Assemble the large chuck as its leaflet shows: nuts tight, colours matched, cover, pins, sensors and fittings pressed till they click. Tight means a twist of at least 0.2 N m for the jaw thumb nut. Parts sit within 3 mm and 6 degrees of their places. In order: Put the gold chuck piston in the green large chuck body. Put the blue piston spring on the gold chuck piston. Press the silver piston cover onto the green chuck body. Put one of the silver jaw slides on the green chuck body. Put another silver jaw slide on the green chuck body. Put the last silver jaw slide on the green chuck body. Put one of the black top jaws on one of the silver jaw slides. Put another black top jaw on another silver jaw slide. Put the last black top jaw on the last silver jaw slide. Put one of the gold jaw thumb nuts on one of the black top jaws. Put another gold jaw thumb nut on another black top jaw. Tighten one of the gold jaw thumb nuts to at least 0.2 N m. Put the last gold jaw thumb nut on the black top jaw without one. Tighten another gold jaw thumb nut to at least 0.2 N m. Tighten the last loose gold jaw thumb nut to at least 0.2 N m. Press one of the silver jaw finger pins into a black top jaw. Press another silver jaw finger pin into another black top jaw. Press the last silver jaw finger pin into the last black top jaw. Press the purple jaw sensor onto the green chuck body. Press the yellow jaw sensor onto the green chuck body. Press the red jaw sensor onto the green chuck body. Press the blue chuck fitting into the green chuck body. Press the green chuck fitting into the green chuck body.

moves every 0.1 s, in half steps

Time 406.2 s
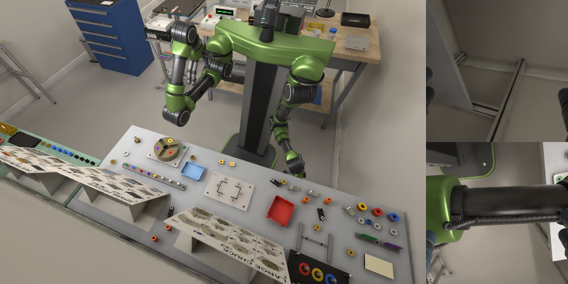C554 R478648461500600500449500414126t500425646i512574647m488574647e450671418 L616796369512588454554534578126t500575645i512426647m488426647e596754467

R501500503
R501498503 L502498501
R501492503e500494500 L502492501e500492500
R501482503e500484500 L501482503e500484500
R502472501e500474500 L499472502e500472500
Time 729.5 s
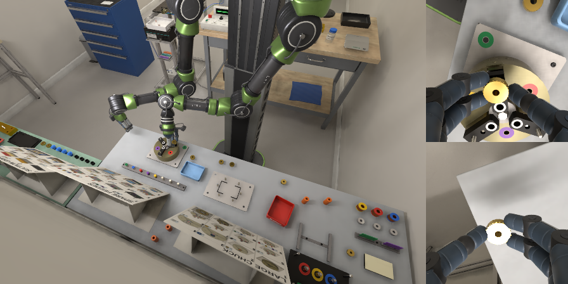C554 R364721441500600500581500442016t500482645i512516646m488516646e456671469 L438715408501600500481500402017t500519645i512483647m488485646e527665422

L504498502499582502500
L504498500502582501500t500492497i500506498m500506498
L503498499502580501500t500491497i500507498
L503498499502580501500t500490496i500508497m500507497
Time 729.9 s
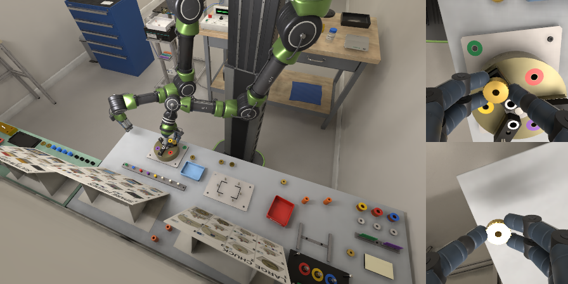C554 R364721441500600500581500442016t500482645i512516646m488516646e456671469 L439715408501600500439501421017t500518645i512483647m488485646e534668421

L502498501499566502500t500490497m500507498
L502498501499542502500t500492497i500507497m500506498
Lt500493498i500506498m500505499
Lt500494498
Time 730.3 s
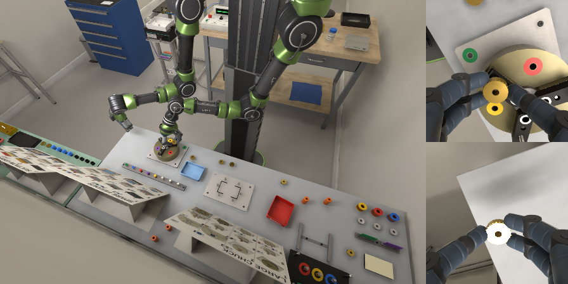C554 R364721441500600500581500442016t500482645i512516646m488516646e456671469 L438715408501600500422501437017t500518645i512483646m488485646e538669420

hold
Lm500505498
Lt500495499i500504499m500504499
Lt500498500i500502500m500501500
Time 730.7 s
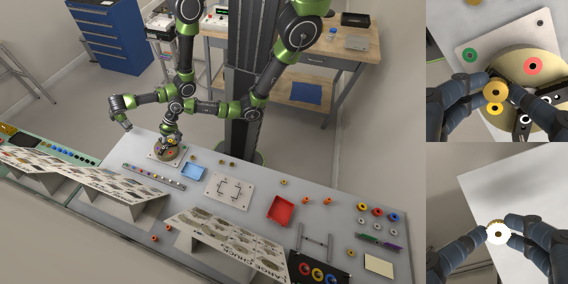C554 R364721441500600500581500442016t500482645i512516646m488516646e456671469 L438715408501600500422501438018t500519645i512483647m488485647e538669420

Lt500501500i500499500m500499500
Lt500502500i500498500m500498500
Lt500503500i500497500m500496500
Li500497500
hold
Li500498500m500497500
hold
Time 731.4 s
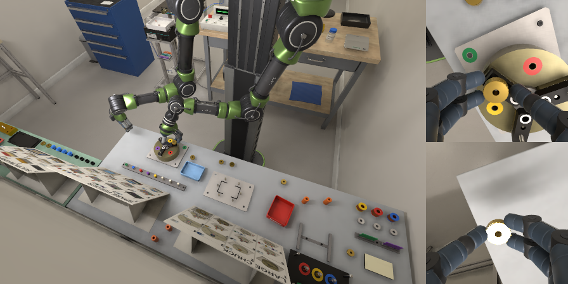C554 R364721441500600500581500442016t500482645i512516646m488516646e456671469 L438715408501600500422501437026t500522645i512479647m488479647e538669420

hold
Lt500501500
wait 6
L504500502500486500500
L504500502500462500500
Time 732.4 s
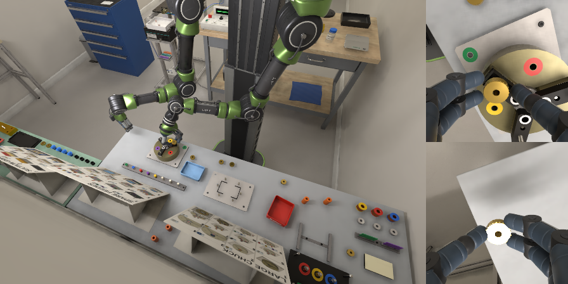C554 R364721441500600500581500442016t500482645i512516646m488516646e456671469 L439715408501600500424501435028t500523645i512478647m488478647e538669420

L504498502500440500500
L502498501500426500500
L502498501498420499500
L502498501498418499500
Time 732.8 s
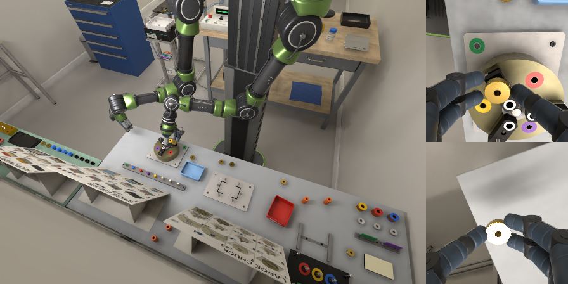C554 R364721441500600500581500442016t500482645i512516646m488516646e456671469 L439715408501600501457501410028t500523645i512478647m488478647e533667421

L502498501498418499500
L502498501500420500500
L503498499500420500500
L503498499500434500500
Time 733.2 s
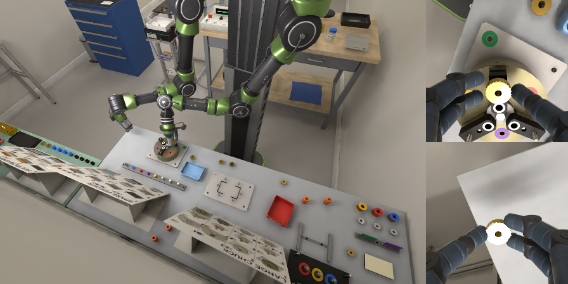C554 R364721441500600500581500442016t500482645i512516646m488516646e456671469 L438715408500600501502501400028t500523645i512478647m488478647e525664422

L503496499498458499500
hold
hold
hold
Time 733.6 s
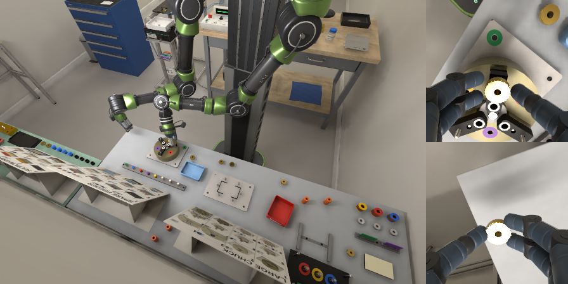C554 R364721441500600500581500442016t500482645i512516646m488516646e456671469 L438714408501600500515500401028t500523645i512478647m488478647e522662422

Ri500493498
hold
hold
Lt500495500i500506500m500506500
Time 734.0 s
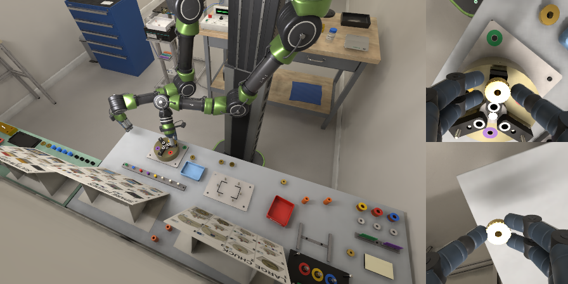C554 R364721441500600500581500442017t500482645i512516646m488516646e456671469 L438715408501600501515500401028t500523645i512478647m488478647e522662422

hold
Lt500495500i500506500
Lt500501500i500506500m500506500
Li500501500m500506500
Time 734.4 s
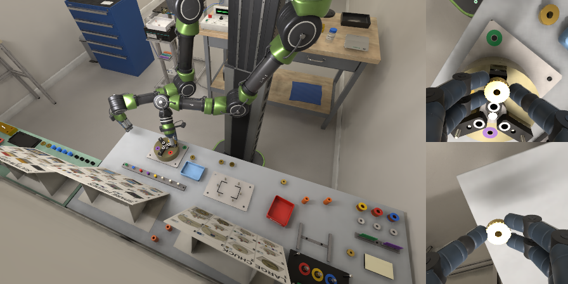C554 R364721441500600500581500442017t500482645i512516646m488516646e456671469 L438714408501600501515500401020t500521646i512484647m488485647e522662422

Lt500495498i500504498m500503498
Lt500490497i500506497m500505497
Lt500490497
hold
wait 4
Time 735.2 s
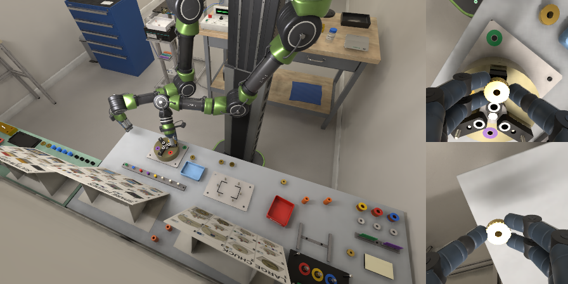C554 R364721441500600500581500442017t500482645i512516646m488516646e456671469 L438715408501600501515500401017t500519645i512484647m488485646e522662422

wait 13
L504498502500514500500
L504498502500538500500
L504500502500560500500
L502498501502574501500
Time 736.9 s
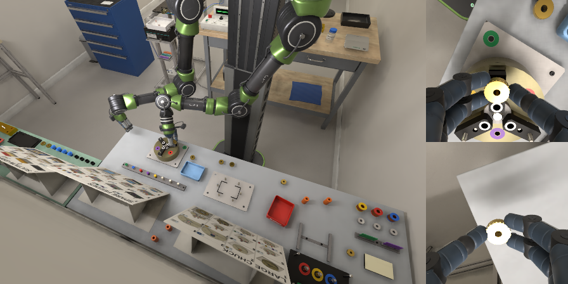C554 R364721441500600500581500442017t500482645i512516646m488516646e456671469 L438715408501600501498501400017t500519645i512484646m488485646e525664422

L504498502501580503500t500490497i500507498m500506498
L502498501499582502500t500489496i500508497
L504498502499582502500t500490497i500507498
L502498501499580502500i500508497m500507497
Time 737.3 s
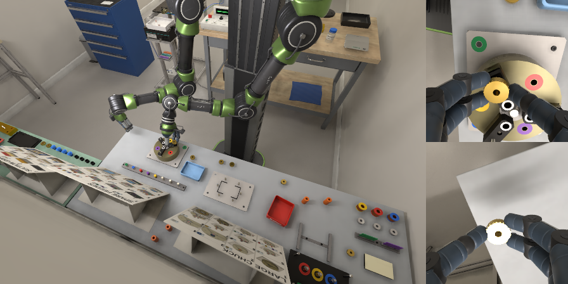C554 R364721441500600500581500442017t500482645i512516646m488516646e456671469 L438715408502600500454501411017t500519645i512484646m488485646e532667421

L503498499500580500500t500489496
L503498499499566502500i500509497
L503498499501542503500t500491497i500507497m500506498
Li500508497
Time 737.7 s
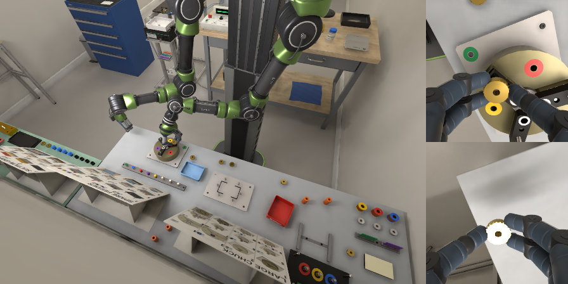C554 R364721441500600500581500442017t500482645i512516646m488516646e456671469 L439715408501600500424501436016t500518645i512484646m488485646e537669420

Li500507497
L504498502500502500500t500493498i500506498m500505499
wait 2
Lt500494499i500505499m500504499
Lt500498499i500502499m500501499
Lt500501500i500499500m500499500
Lt500502500i500498500m500498500
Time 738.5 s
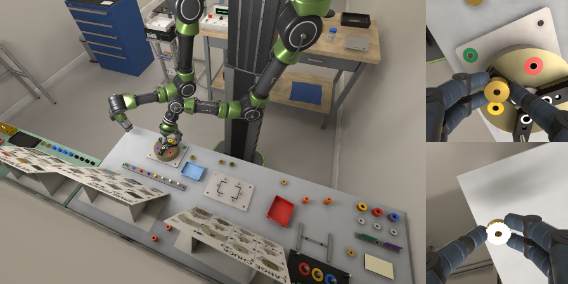C554 R364721441500600500581500442017t500482645i512516646m488516646e456671469 L439715408501600500422501438019t500520646i512483647m488484647e538669420

Lt500503500i500496500m500496500
hold
hold
Li500498500m500496500
Li500498500m500497500
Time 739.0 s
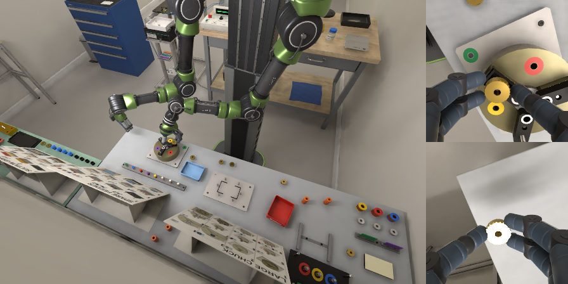C554 R364721441500600500581500442017t500482645i512516646m488516646e456671469 L439715408501600500422501438026t500523646i512480647m488480647e538669420

hold
hold
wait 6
L503500499500486500500
L503500499500462500500
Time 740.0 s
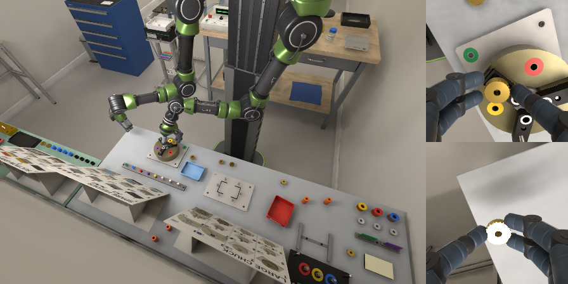C554 R364721441500600500581500442017t500482645i512516646m488516646e456671469 L439715408501600500424501435028t500523646i512478647m488478647e538669420

L502498501500438500500
L502498501500426500500
L500498500499420502500
L502498501498420499500
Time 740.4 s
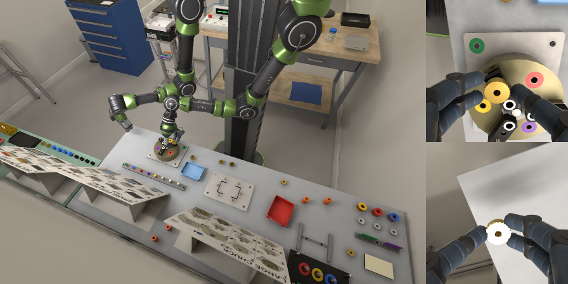C554 R364721441500600500581500442017t500482645i512516646m488516646e456671469 L438715408501600501457501410028t500523646i512478647m488478647e533667421

L502498501498418499500
L502496501498420499500
L503498499500420500500
L503498499500434500500
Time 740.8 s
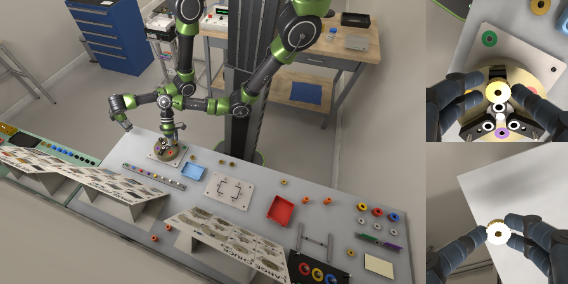C554 R364721441500600500581500442017t500482645i512516646m488516646e456671469 L438715408500600501502501400028t500523646i512478647m488478647e525664422

L503498499500458500500
Ri500492497m500492497
hold
hold
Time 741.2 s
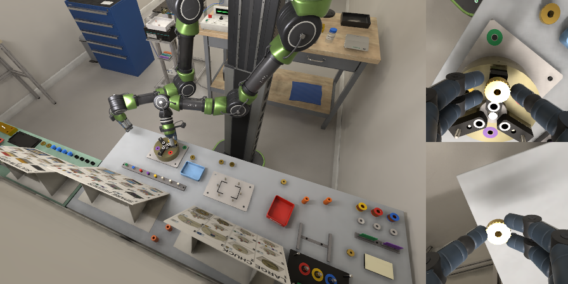C554 R364721441500600500581500442016t500482645i512516646m488516646e456671469 L438715408500600501515501401028t500523646i512478647m488478647e522662422

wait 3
Lt500495500i500505500m500505500
hold
Lt500495500i500505500m500505500
Lt500501500i500505500m500505500
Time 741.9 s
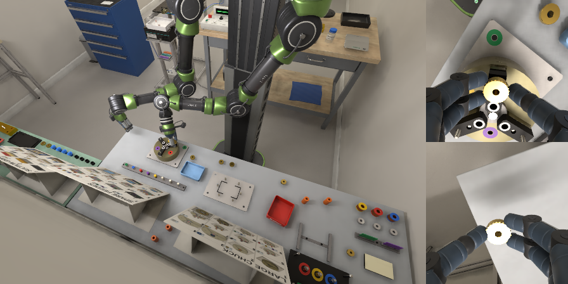C554 R364721441500600500581500442016t500482645i512516646m488516646e456671469 L438715408501600501515501401020t500519646i512482647m488482647e522662422

Li500501500m500505500
Lm500505500
Lt500496499i500503499m500502499
Lt500492498i500505498m500503498
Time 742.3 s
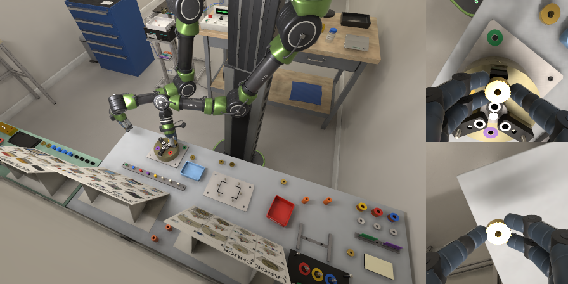C554 R364721441500600500581500442016t500482645i512516646m488516646e456671469 L438715408501600501514501401019t500521646i512484647m488485647e522662422

Lt500493498
Lt500493498m500504499
Lt500492497i500506498m500505498
hold
hold
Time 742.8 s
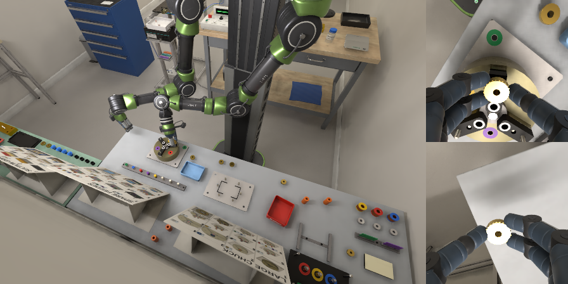C554 R364721441500600500581500442016t500482645i512516646m488516646e456671469 L438715408501600501514501401017t500519645i512484646m488485646e522662422

hold
hold
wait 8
L504498502500512500500
L504498502500538500500
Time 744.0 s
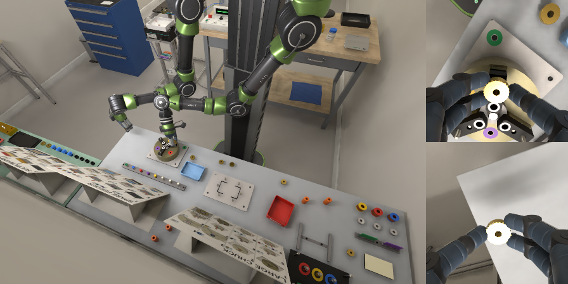C554 R364721441500600500581500442016t500482645i512516646m488516646e456671469 L438715408501600501513501401017t500519645i512484646m488485646e522662422

L504498502500562500500
L502498501500574500500
L504498502499580502500
L502498501499580502500t500492497i500507498m500506498
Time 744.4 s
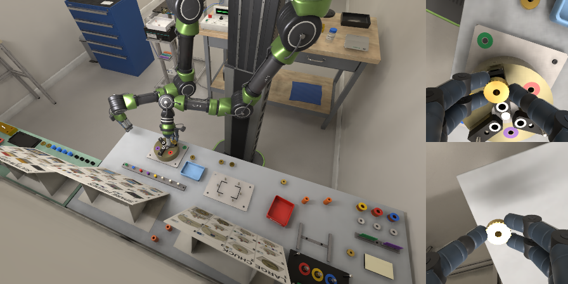C554 R364721441500600500581500442016t500482645i512516646m488516646e456671469 L438715408502600501476501403017t500519645i512484646m488485646e528665422

L504498500499582502500i500506498m500505498
L503498499499580502500i500507498m500506498
L503498499499580502500t500491497i500508498m500507498
L502498501501566503500t500490496i500509497
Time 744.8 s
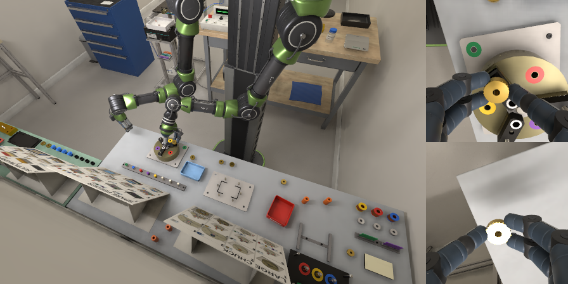C554 R364721441500600500581500442016t500482645i512516646m488516646e456671469 L439715408502600500435501424017t500519645i512484647m488485646e535668420

L502498501501542503500t500491497i500508497m500506498
Lt500493498i500507498m500505498
Li500506498
L502498501500502500500
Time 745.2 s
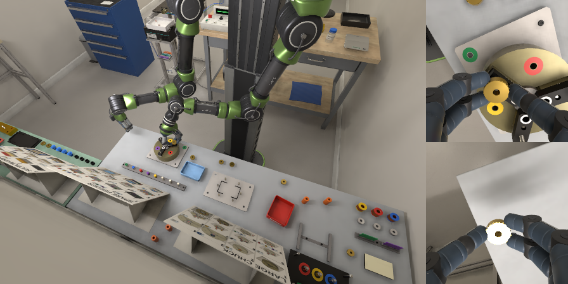C554 R364721441500600500581500442016t500482645i512516646m488516646e456671469 L438715408501600500422501437017t500519645i512484647m488485646e538669420

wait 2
Lt500495499i500505499m500504499
Lt500498500i500502500m500501500
Lt500501500i500499500m500499500
Lt500502500i500498500m500498500
Lt500503500i500497500m500497500
Lt500503500i500497500m500497500
Lt500501500
Li500497500m500497500
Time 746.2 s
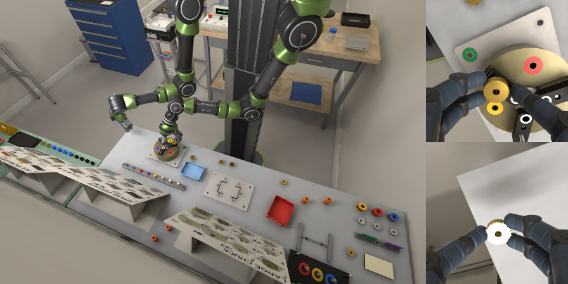C554 R364721441500600500581500442016t500482645i512516646m488516646e456671469 L438715408501600500422501438025t500523646i512480647m488481647e538669420

Lm500497500
Lt500501500
hold
Lm500499500
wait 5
L504500502500486500500
L504500502500462500500
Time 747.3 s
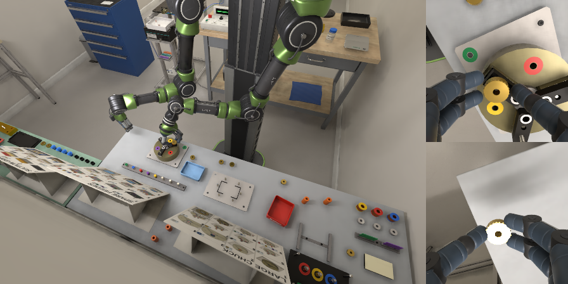C554 R364721441500600500581500442016t500482645i512516646m488516646e456671469 L438715408501600500423501436028t500523646i512478647m488478647e538669420

L504498502500438500500
L503498499500426500500
L503498499500420500500
L503498499498420499500
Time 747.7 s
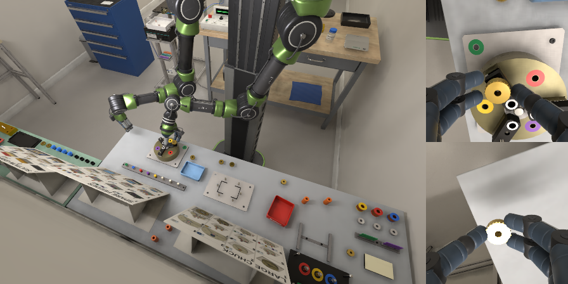C554 R364721441500600500581500442016t500482645i512516646m488516646e456671469 L439715408501600501452501412028t500523646i512478647m488478647e533667421

L502498501498418499500
L502498501498420499500
L502498501500420500500
L502498501500434500500
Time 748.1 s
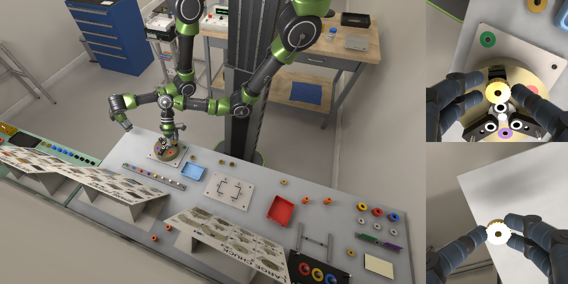C554 R364721441500600500581500442016t500482645i512516646m488516646e456671469 L439715408501600501496501400028t500523646i512478647m488478647e525664422

L500498500498458499500
L503498499498480499500
hold
hold
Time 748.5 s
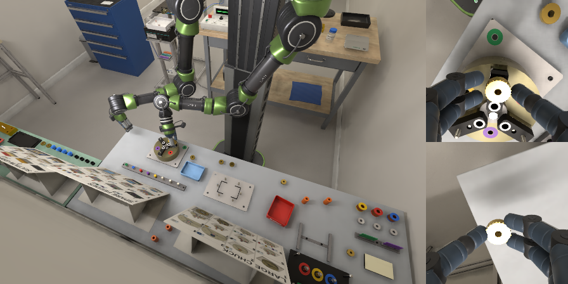C554 R364721441500600500581500442016t500482645i512516646m488516646e456671469 L438715408501600501515500401028t500523646i512478647m488478647e522662422

hold
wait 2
Lt500495500i500506499m500505500
hold
Lt500495500i500506500m500505500
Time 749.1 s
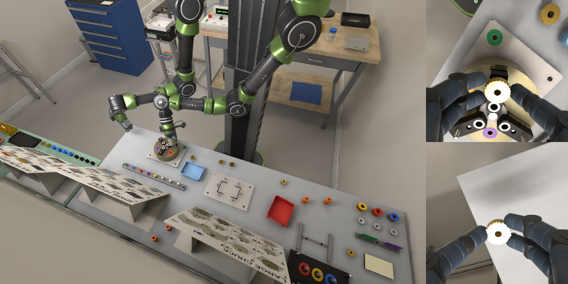C554 R364721441500600500581500442016t500482645i512516646m488516646e456671469 L438715408501600501515500401022t500520646i512482647m488481647e522662422

Lt500501500i500505500m500505500
Lt500501500i500499500m500505500
Li500499500m500505500
Lt500497499i500502499m500501499
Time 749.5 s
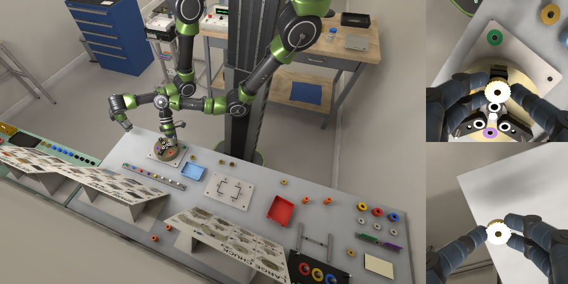C554 R364721441500600500581500442016t500482645i512516646m488516646e456671469 L438715408501600501515500401020t500521646i512483647m488485647e522662422

Lt500493498i500506498m500504498
Lt500492498i500507498
Lt500494498i500505499
Lt500493498i500506499
Lt500492497i500506498m500505498
hold
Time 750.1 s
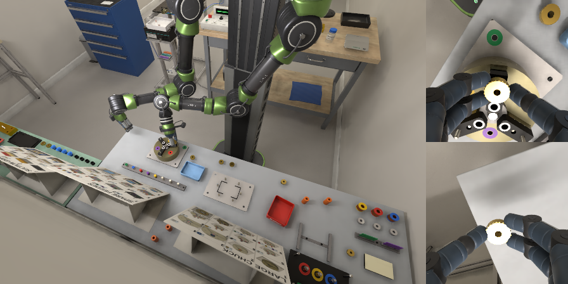C554 R364721441500600500581500442016t500482645i512516646m488516646e456671469 L438715408501600501515500401017t500519645i512485647m488485646e522662422

hold
hold
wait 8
L504498502500514500500
L504498502500538500500
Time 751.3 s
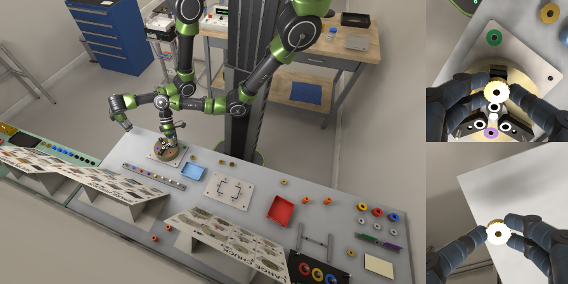C554 R364721441500600500581500442016t500482645i512516646m488516646e456671469 L438715408501600501511501401017t500519645i512484647m488485646e522662422

L504498502500562500500
L502498501500576500500
L504498502500580500500
L502498501501580503500
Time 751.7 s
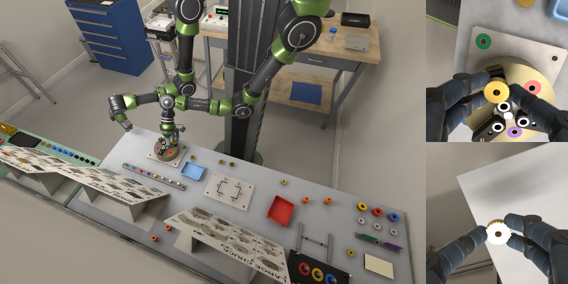C554 R364721441500600500581500442016t500482645i512516646m488516646e456671469 L438715408502600501470501405017t500519645i512484647m488485646e528665422

L504498500501580503500
L503498499501580503500i500507498m500506498
L502498501499582502500
L502498501499568502500
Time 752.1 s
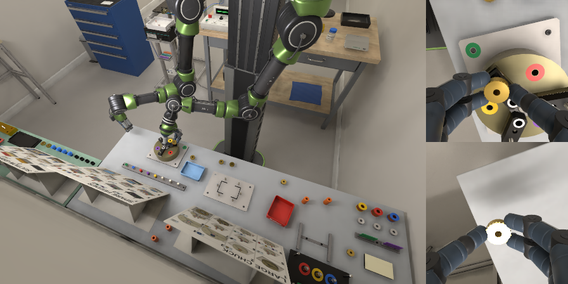C554 R364721441500600500581500442016t500482645i512516646m488516646e456671469 L438715408502600500430501428017t500519645i512484647m488485646e535668420

L502498501499542502500m500505498
hold
hold
hold
hold
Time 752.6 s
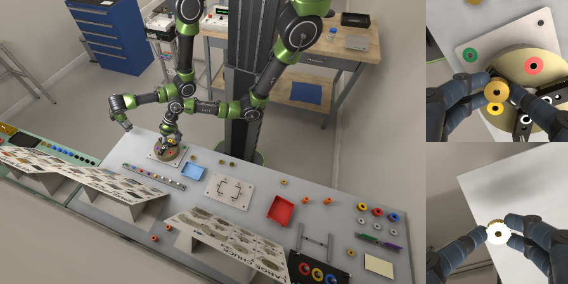C554 R364721441500600500581500442016t500482645i512516646m488516646e456671469 L438715408501600500422501437018t500520645i512484647m488485646e538669420

Lt500496499i500503499m500503499
Lt500501500i500501500m500501500
Lt500502500i500498500m500498500
Lt500503500i500497500m500497500
Lt500503500i500496500m500496500
hold
Lt500501500i500496500m500496500
hold
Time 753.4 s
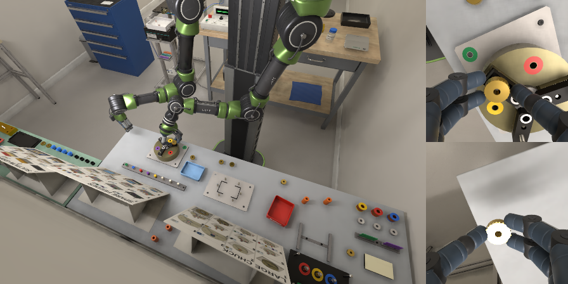C554 R364721441500600500581500442016t500482645i512516646m488516646e456671469 L438715408501600500422501437027t500523645i512479647m488480647e538669420

hold
hold
Lm500499500
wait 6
L504498500t500503500i500497500m500497500
L504496500
L504496500502500501500
L502496501502498501500
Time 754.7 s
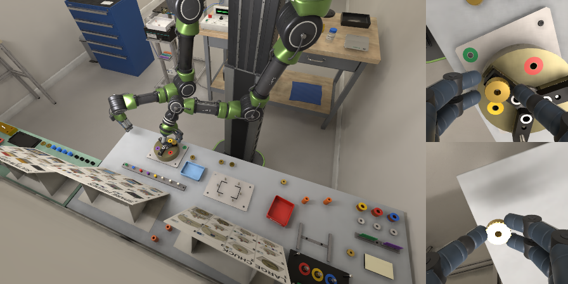C554 R364721441500600500581500442016t500482645i512516646m488516646e456671469 L439714408501600500422501437034t500526645i512475647m488476647e538669420

L502496501501486503500
L503496499499472502500
L503498499500462500500
L502498501500456500500
